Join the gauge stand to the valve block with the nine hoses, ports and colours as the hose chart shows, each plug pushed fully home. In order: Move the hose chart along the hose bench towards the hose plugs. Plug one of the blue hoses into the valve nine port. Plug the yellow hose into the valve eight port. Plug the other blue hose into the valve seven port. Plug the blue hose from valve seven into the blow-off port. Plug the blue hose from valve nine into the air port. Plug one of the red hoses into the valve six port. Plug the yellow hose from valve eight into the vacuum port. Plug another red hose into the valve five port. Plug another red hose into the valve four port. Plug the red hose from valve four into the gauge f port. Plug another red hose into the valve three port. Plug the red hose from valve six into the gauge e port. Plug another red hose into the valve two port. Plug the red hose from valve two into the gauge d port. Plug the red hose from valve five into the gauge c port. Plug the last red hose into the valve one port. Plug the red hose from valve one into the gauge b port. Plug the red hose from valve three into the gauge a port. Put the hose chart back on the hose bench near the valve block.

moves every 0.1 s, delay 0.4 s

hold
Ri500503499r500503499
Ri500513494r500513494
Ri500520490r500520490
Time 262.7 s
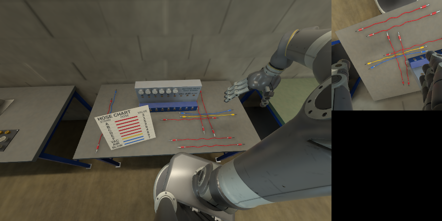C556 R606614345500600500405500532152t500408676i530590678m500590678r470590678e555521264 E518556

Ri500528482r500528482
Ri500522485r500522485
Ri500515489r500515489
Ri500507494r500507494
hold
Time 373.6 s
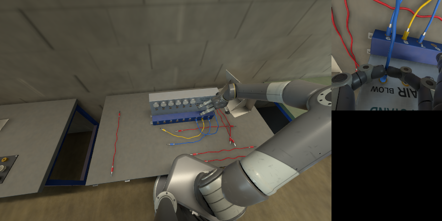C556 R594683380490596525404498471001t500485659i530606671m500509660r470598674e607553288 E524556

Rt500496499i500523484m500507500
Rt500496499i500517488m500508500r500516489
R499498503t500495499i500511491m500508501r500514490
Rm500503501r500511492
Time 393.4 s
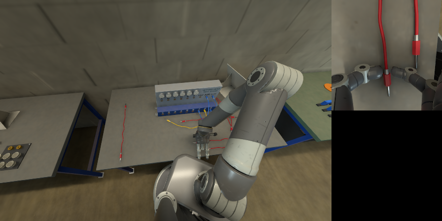C556 R570723322514599495499495400015t500480657i530622659m500518660r470625657e580558316 E524556

Rt500503501m500495500
Rt500498501m500499500
Rt500505496i500502498m500488492r500496503
Rt500515491i500499501m500475483r500493506
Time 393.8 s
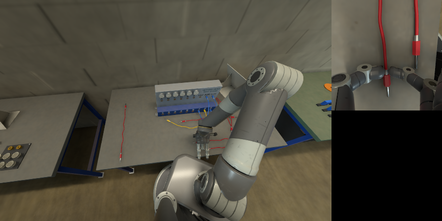C556 R570723322514599495499495400006t500484657i530621661m500514660r470625657e580558316 E524556

Rt500521486i500495504m500468475r500493506
Rt500520488i500493505m500470477r500492506
R500499500i500493505r500492506
R500496500i500492505m500470478r500492506
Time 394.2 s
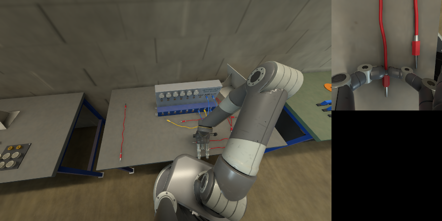C556 R570723321514599495499495400002t500485656i530619662m500510659r470623658e580558316 E524556

R500492500i500492505m500471479r500492505
R500489500t500516490i500492505m500473481r500492505
R500487500t500515491i500494504m500476483r500492505
R500486500t500513493i500497502m500478486r500492504
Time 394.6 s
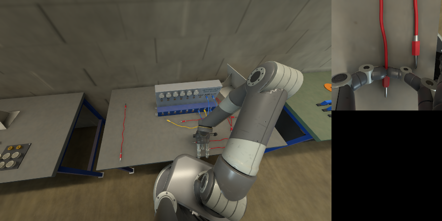C556 R570722321514599495499495400000t500487656i530612667m500509658r470615664e580558316 E524556

R500488499t500511494i500500499m500482489r500496503
R500491500t500509495i500503498m500485491r500501500
R500495500t500507496i500504497m500488493r500505497
R500498500t500505498i500506496m500491496r500506496
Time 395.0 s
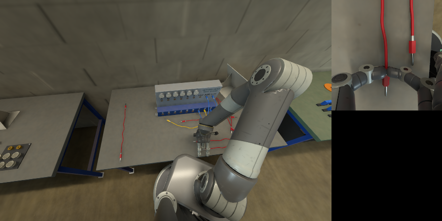C556 R570717321514599495499495400000t500487656i530604673m500509659r470605671e579553312 E524556

Rt500503499i500507496m500495498r500507495
Ri500508495r500508495
Ri500507496r500507495
Ri500504497r500506496
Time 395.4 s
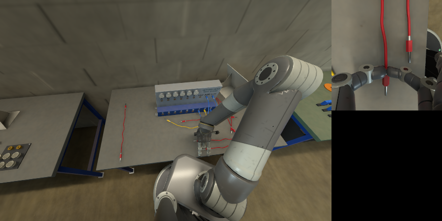C556 R570714321514599495499495400000t500487657i530606671m500509660r470605671e578550309 E524556

R497496501500502500500
R492490504500505500500i500503497r500503498
R487483507500508501500i500502498
R482477511501512501500
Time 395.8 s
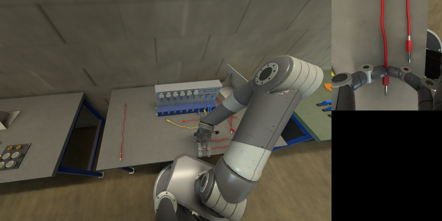C556 R570714321514599495499495400000t500486658i530615665m500510661r470614665e578550309 E524556

R478472517501516501500
R475469524501520501500
R475470530502523501500
R478473535502525501500
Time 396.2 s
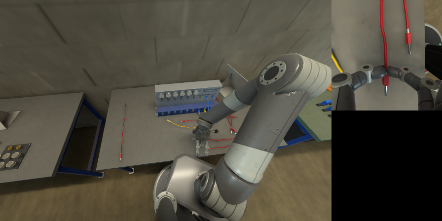C556 R566708324513599494489495401000t500486658i530617663m500510661r470617663e578547306 E524556

R481478538502526501500
R483484538502527501500
R487492535502528501500
R493500531502529500500
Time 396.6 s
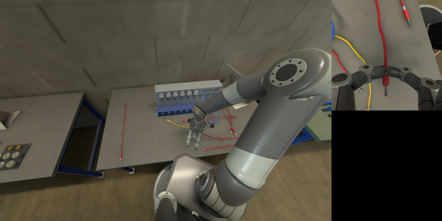C556 R555695335510599493458498409000t500486658i530617663m500510661r470617663e575541299 E524556

R501510527502529500500
R507520523502529499500
R514529520502528499500
R521535519502525499500
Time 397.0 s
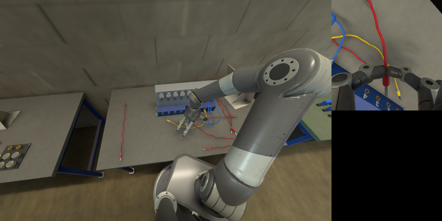C556 R549689351506600493424500435000t500486658i530617663m500510661r470617663e573542302 E524556

R525535519502520498500
R525532520503514498500
R521526519503508498500
R516519515
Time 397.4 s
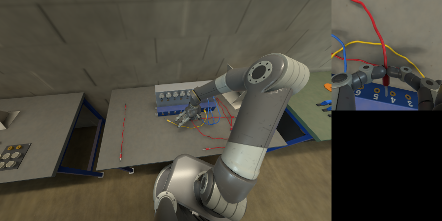C556 R553699361504600492404502474000t500486658i530617663m500510661r470617663e573549311 E524556

R511512511
R507507507
R503503504
R501501502
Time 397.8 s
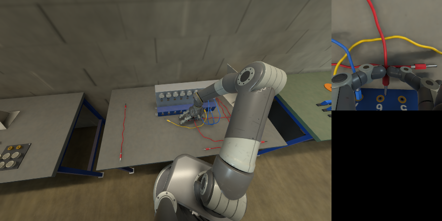C556 R562713369505600494400505493000t500486658i530617663m500510661r470617663e575561320 E524556

hold
hold
hold
R499499503501500499500
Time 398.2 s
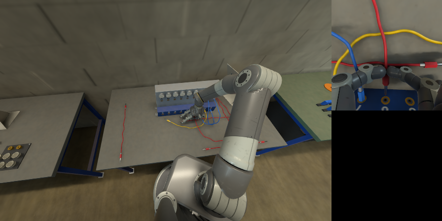C556 R565715372506600494400505492000t500486658i530617663m500510661r470617663e576565323 E524556

R499499507501501499500
R499500509
R499500508i500499501r500499501
R499499506501499500500
R499499504503497500500i500498501
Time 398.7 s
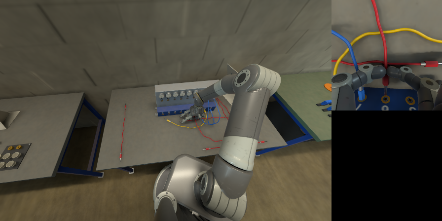C556 R565715373506600495400506493000t500486658i530617663m500510661r470617663e575565323 E524556

R499497503507494500500r500499501
R499495501512490501500i500499501r500499501
R500495501514488502500
R500497501514488502500t500505497i500499501m500493496
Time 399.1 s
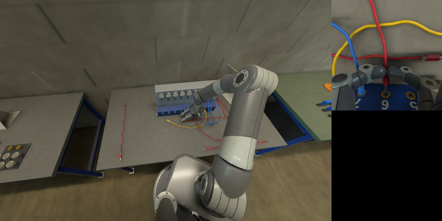C556 R564715377507600497401506492000t500486658i530617663m500510661r470617664e575566324 E524556

R499498504511490502500i500497502
R498499505507493502500t500506496i500495503m500492495
R498499509t500507496i500495503m500491495r500499500
R498500514502499500500i500495503m500490495r500498501
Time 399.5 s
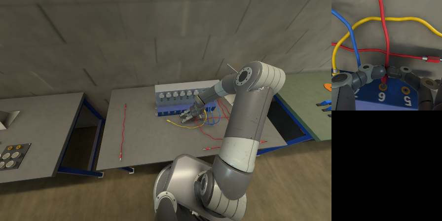C556 R564714378504599514403507479001t500485659i530616664m500509661r470616664e574561321 E524556

R497499517t500508495i500496503m500490494r500497502
R496499517i500496503m500489494r500493504
R496498519t500509495i500496503r500493505
R496498519i500495503m500487493r500493504
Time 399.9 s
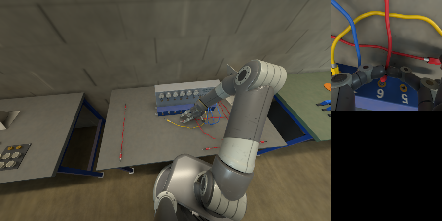C556 R564714380501597523404507472001t500485659i530611667m500509660r470615665e572558320 E524556

Rt500510494i500495503m500487492r500493504
hold
R498498508i500495502m500485491r500494503
R498499504t500511493i500495502r500494503
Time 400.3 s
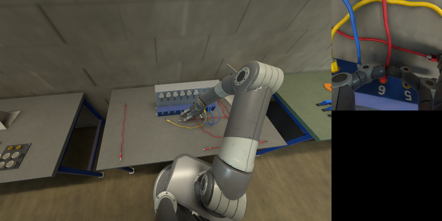C556 R564714383501597522404508472001t500485659i530607670m500510660r470608669e573561321 E524556

R498499503i500495502m500484490r500494503
Ri500496502
hold
Ri500497502r500498501
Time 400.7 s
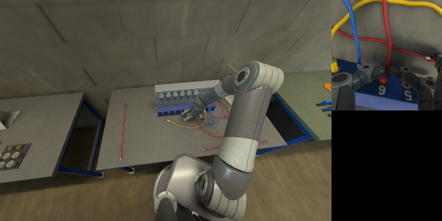C556 R564714383501597523404508472001t500485659i530601673m500510660r470601673e573561321 E524556

hold
hold
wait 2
Rt500510493i500501499m500485491r500501499
Rt500505496i500512493m500493495r500512494
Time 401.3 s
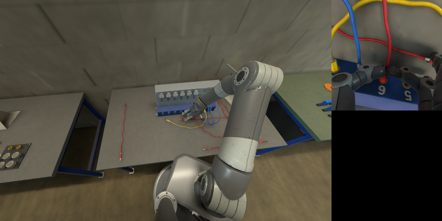C556 R564714383501597523404508472001t500485659i530596676m500509660r470596676e572560321 E524556

Rt500498498i500520489m500503499r500523486
Rt500495499i500522486m500507500r500521487
R499498504500499500500t500495499i500517488m500509500r500516489
Ri500506495r500511491
Rt500496500i500506495m500503500
Ri500505495
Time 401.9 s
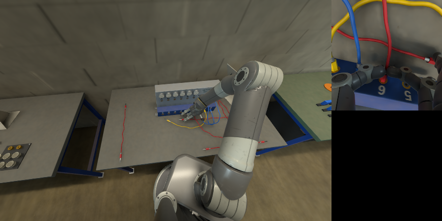C556 R564714383501597523404508472001t500485659i530606671m500510660r470606671e572560321 E524556

R499498503m500499500r500504496
R500496503i500503497r500503497
R500492502
R500489497t500501500
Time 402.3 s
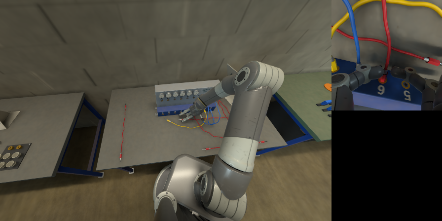C556 R563714383501597523405508471013t500482657i530620661m500518660r470622659e573560321 E524556

R497486494500499500500r500503497
R491484491499497500500
R482481489498493501500t500496500m500505500r500503497
R472477487496489501500r500503497
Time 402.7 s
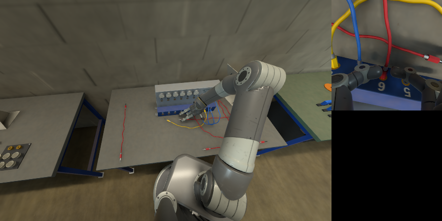C556 R563713384501597524405508471014t500479658i530624657m500517660r470621661e573559319 E524556

R464476487496486501500
R456480486497483502500r500506495
R450486485498481504500
R448494484498480505500r500507493
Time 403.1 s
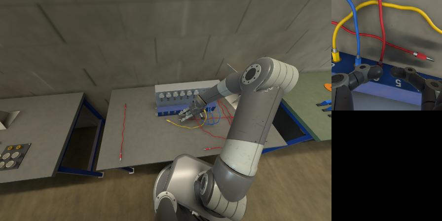C556 R559705380499597522406507466014t500480657i530625657m500518660r470619662e574554314 E524556

R451503484499481505500r500503497
R457512486500484506500r500502498
R465517488501487506500r500504496
R475517491501490505500
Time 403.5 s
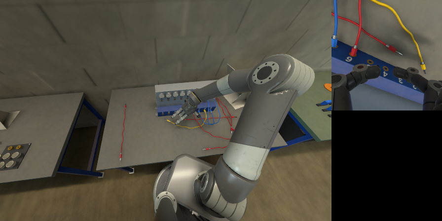C556 R540696374491598517418503443022t500476657i530625657m500522660r470622660e576550310 E524556

R483515494500493504500r500504496
R489512496500496503500
R494508498500498502500
R498504499500499501500
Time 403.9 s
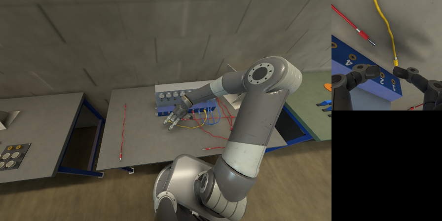C556 R521700367480597514435497424023t500476657i530625657m500522660r470622660e575554315 E524556

hold
hold
hold
R499505500m500499500r500503498
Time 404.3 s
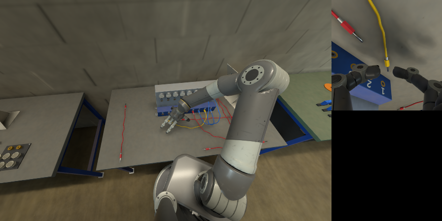C556 R515706365475596512441495420023t500476657i530625657m500522660r470622659e575559319 E524556

R497511501t500505498i500497503m500493497r500501499
R496517502t500503500i500500501m500497500r500502498
R495520503t500505498i500498502m500493497r500499501
R495521503t500509496i500495504m500486493r500494505
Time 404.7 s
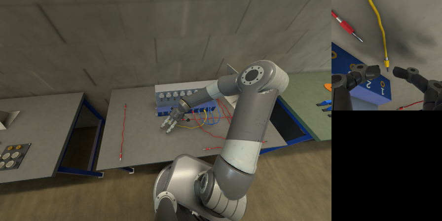C556 R515706366475596512441495419023t500476657i530625657m500522660r470622659e575559319 E524556

R495520503t500500501i500500499m500499500r500500499
R495517502t500504499i500500499m500495499r500499501
R497514502t500496503i500507494m500509505r500505496
R498510501
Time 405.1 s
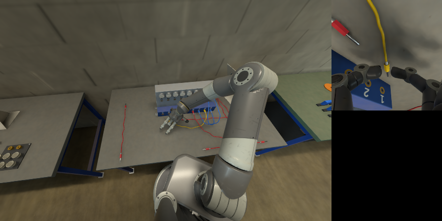C556 R513713366475596512441494419015t500479657i530624658m500517659r470624658e572564323 E524556

R498506500
R499503501
Rm500501501
Rt500498502
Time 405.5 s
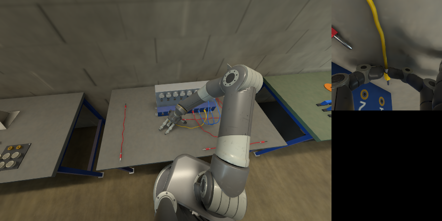C556 R511721367475596512441494420006t500482656i530618663m500512657r470623659e567569328 E524556

Rt500503502m500496500
hold
Rm500495500
R499502499t500503501m500495500
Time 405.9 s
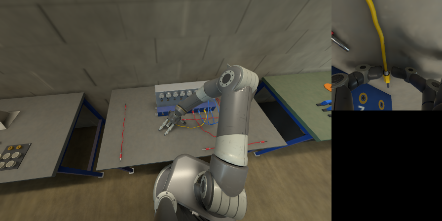C556 R511723368475596512441495420014t500481656i530625657m500518660r470625657e565570329 E524556

Rm500496500
Rt500503501m500495500
Rt500498501m500499500
Rt500501500i500499501m500495498r500499501
